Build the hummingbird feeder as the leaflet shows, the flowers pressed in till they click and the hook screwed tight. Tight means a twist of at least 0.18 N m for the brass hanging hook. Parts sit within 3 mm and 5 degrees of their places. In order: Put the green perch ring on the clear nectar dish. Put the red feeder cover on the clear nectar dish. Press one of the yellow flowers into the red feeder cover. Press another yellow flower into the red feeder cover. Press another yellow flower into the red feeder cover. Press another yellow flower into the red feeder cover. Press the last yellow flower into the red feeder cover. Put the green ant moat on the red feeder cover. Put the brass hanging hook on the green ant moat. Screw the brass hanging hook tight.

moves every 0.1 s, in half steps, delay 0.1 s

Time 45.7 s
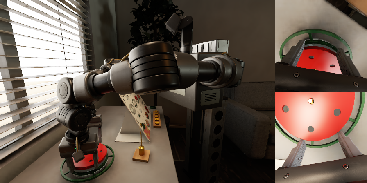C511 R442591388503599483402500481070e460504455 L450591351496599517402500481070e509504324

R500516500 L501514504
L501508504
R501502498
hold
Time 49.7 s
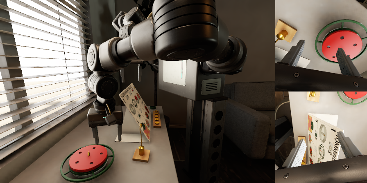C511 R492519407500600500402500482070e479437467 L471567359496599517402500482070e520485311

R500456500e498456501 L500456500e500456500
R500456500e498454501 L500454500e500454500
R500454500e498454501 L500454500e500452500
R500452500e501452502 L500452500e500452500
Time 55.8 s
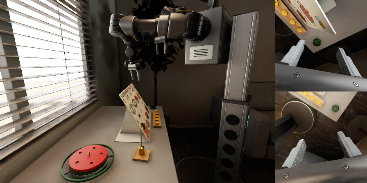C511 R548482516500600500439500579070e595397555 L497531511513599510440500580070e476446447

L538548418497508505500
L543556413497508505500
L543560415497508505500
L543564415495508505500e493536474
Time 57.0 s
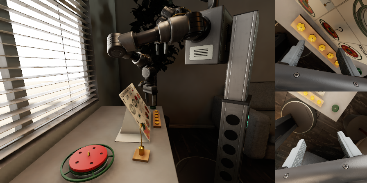C511 R548482516500600500439500579070e595397556 L521570465503600502452500588070e473475432

L532580439497506505500
L528566449497506503500
L521550462
L511528480
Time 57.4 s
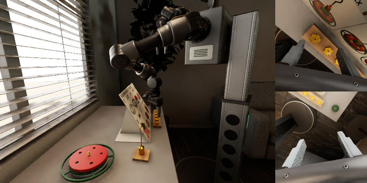C511 R548482516500600500439500579070e595397555 L527585454500600500456500590070e476489428

hold
hold
hold
hold
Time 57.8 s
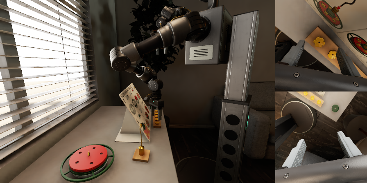C511 R548482516500600500439500579070e595397555 L528588452500600500456500590070e477492425

hold
hold
L500500502
hold
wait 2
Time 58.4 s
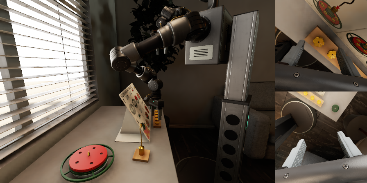C511 R548482516500600500439500579070e595397555 L528588452500600500456500590070e477492425

L500500500500500500472
hold
hold
hold
hold
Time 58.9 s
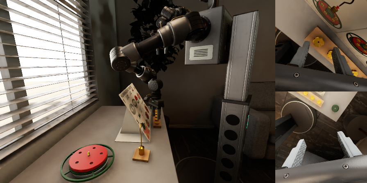C511 R548482516500600500439500579070e595397555 L528588452500600500456500590043e477492425

hold
L502502498
L505514497
L510530494
L507538495
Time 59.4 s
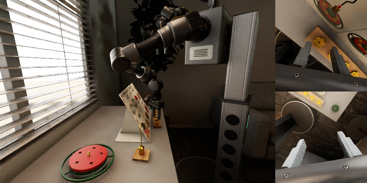C511 R548482516500600500439500579070e595397555 L528590452500600500456500590042e478493425

L505536497
L502528500
L500522502
L500512502
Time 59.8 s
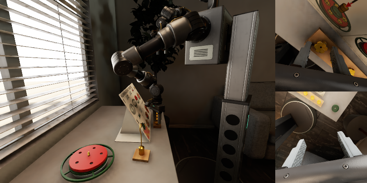C511 R548482516500600500439500579070e595397555 L529596451500600500456500590042e480498423

hold
L500500500
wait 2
L500500500500500502460
L500500500500500502460
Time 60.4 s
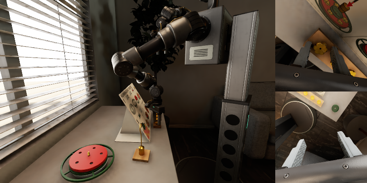C511 R548482516500600500439500579070e595397555 L529597452500600500456500590042e480499423

L502500500500500500460
L502500500500500500463
L500500500
hold
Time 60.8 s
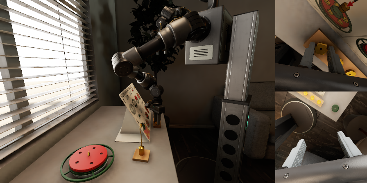C511 R548482516500600500439500579070e595397555 L529597452500600500456500590027e480499423

hold
hold
L500484500
L500458500e487470514
L495428503e479450522
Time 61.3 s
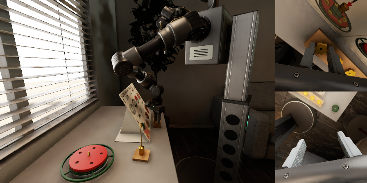C511 R548482516500600500439500579070e595397555 L529594452500600500456500590027e479497424

L489404506e473430529
L476394509e471416522
L463390512e473404512
L453390516e474394498
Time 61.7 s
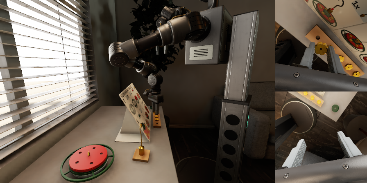C511 R548482516500600500439500579070e595397555 L526577453500600501456499590027e475486427

L449390518e479392485
L449392520e483390476
L447390519e492382472
L444394514e497378458
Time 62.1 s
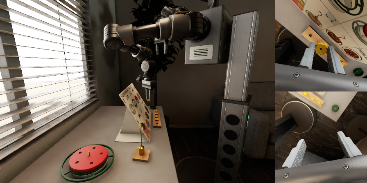C511 R548482516500600500439500579070e595397556 L516556456500600500456500590027e471466425

L437396507e505392440
L428408492e511420414
L418416480e514442397
L412432462e521456392
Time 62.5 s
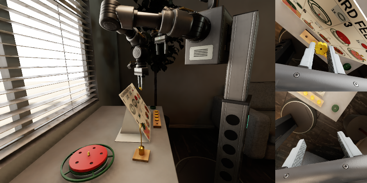C511 R548482516500600500439500579070e595397555 L503536457500600500456500590027e472445413

L409442449e527466393
L411460438e529486396
L413476428e530510402
L413490422e529524406
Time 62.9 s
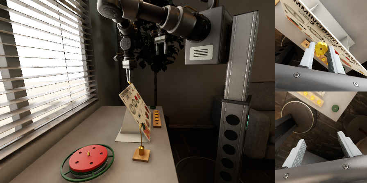C511 R548482516500600500439500579070e595397556 L486526446500600500456500590027e477438392

L414498418
R500500500 L414506414
L419518413
L423528410
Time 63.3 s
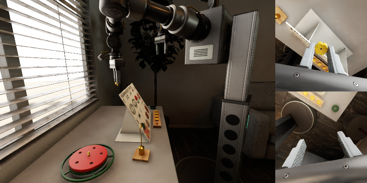C511 R548482516500600500439500579070e595397556 L469526430501600501456500590027e483444375

L430538407
L437548402
L446558402
L453564406
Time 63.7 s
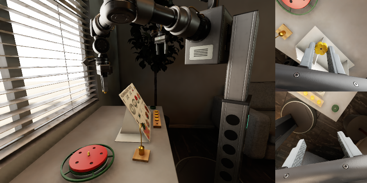C511 R548482516500600500439500579070e595397556 L456533412501600501456500590027e488452365

L460568411
L465574415
L472580414
L473584416
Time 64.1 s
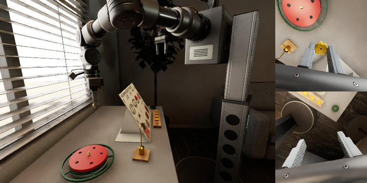C511 R548482516500600500439500579070e595397556 L448547395501600500456500590027e492457359

L472584420
Re502500500 L470584422e491520512
L470584422e485526521
L474586421e482532527
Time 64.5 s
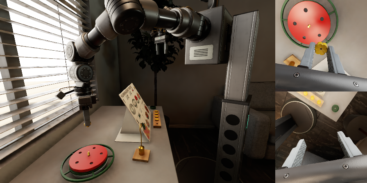C511 R548482516500600500439500579070e595397556 L443563379500600500456500590027e492460360

L477586419
L481576428
L482560441
L488542463
